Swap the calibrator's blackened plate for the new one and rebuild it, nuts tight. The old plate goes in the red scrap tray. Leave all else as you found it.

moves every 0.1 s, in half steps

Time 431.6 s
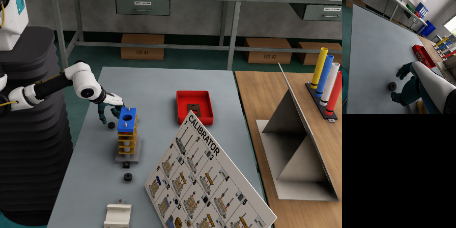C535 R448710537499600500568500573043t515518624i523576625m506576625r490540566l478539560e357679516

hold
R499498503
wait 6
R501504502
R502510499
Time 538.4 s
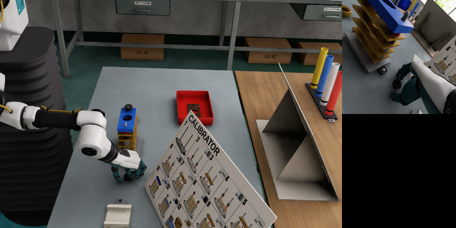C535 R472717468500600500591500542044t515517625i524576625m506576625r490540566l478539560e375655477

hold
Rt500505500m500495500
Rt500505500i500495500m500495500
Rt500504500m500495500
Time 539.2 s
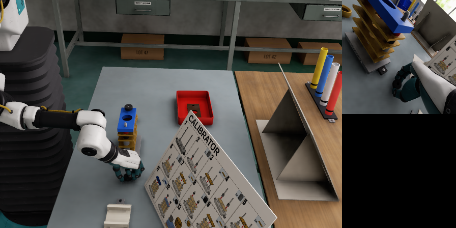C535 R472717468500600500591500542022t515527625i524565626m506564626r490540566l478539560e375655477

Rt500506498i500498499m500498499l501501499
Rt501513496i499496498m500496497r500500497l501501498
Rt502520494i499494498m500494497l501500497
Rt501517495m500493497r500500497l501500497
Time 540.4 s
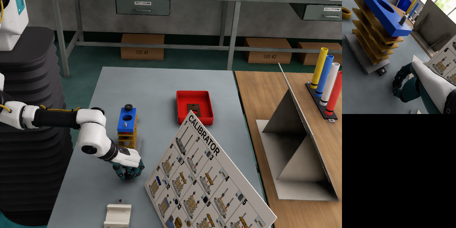C535 R472715468500600500591500542020t515530624i524565625m507564625r490541558l479540553e375655476

R498448501i498491498r500501498l500501498
R496440502
R497436504
R500434504500496500500i499491497r499502499
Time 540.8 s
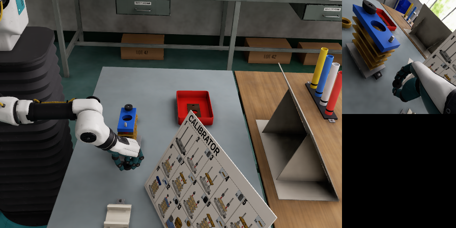C535 R472704468500600500591500542020t516529624i524565626m507564625r490542556l478541551e372649471

R501432506500490500500
R504426512500482500500
R503422516500474500500
R505418520500470500500
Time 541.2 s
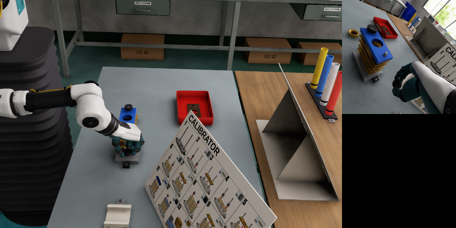C535 R473690470500600500585500553020t515529624i524564625m507564625r490543556l478541551e373642466

R504416522500470500500
R503418525501468502500
R500428527501468502500
R497448526502466499500
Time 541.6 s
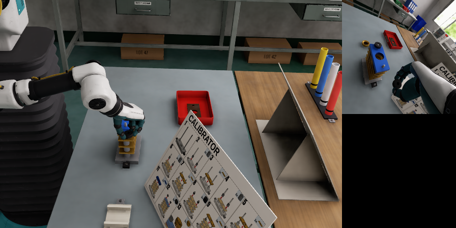C535 R473676475500600500571500570020t515529624i524564625m507564625r490543556l478541551e379637464

R496468524500464500500
R494486523501464502500
R494492528501462502500
R492494529500462500500
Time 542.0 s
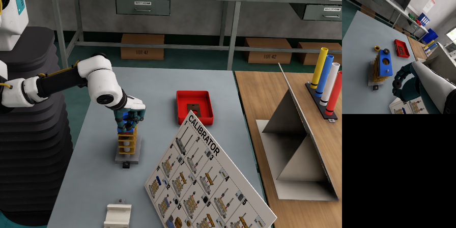C535 R472673478500600500554500584020t515529624i524564625m507564625r490543556l478541551e384638467

R492494529500464500500
R492496529500464500500
R492496529500464500500
R491496527500464500500
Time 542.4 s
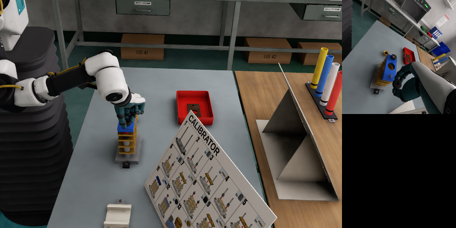C535 R471673484500600500529500596020t515529624i524564625m507564625r490543556l478541551e390642472

R491494527500464500500
R494496523500470500500
R495498521500476500500
R494502519498482501500
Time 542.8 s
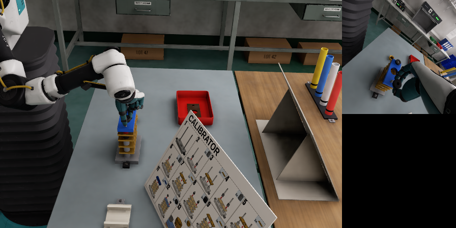C535 R470673488500600500510500600020t515529624i524564625m507564625r490543556l478541551e395644477

R492506520498486501500
R490508521500490500500
R491508518500494500500
R493504512500496500500
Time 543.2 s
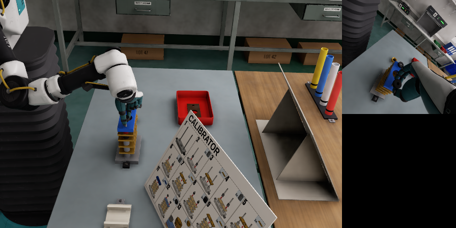C535 R469675492500600500503500600020t515529624i524564625m507564625r490543556l478541551e396646479

hold
R497498504
hold
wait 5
Rt503516495
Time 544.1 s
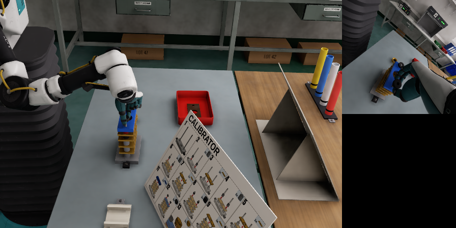C535 R469676492500600500503500600020t515529624i524564625m507564625r490543556l478541551e396646480

hold
R498498501
R498500501499500498500
R499502503
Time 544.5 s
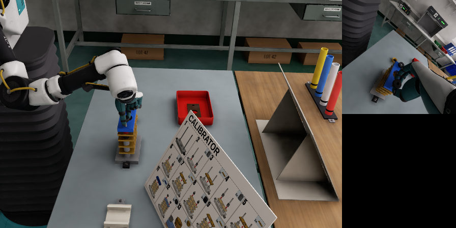C535 R469676492500600500503500600020t517529624i524565625m507564625r490543556l478541551e396646480

R499504503
R499504503
R498504501
R498502501
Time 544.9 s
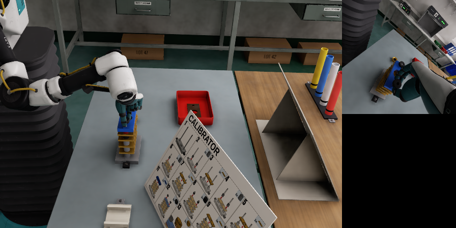C535 R469677492500600500503500600020t517529624i524565625m507564625r490543556l478541551e396647480

R496502502
hold
Rt500516495i498491497
hold
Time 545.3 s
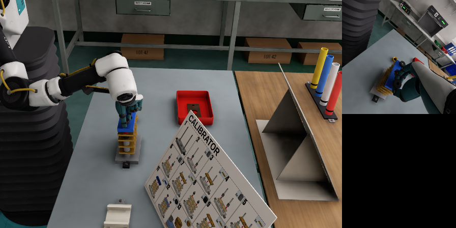C535 R469678492500600500503500600020t517529624i524564625m507564625r490543556l478541551e396647480

hold
hold
hold
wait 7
R496498502
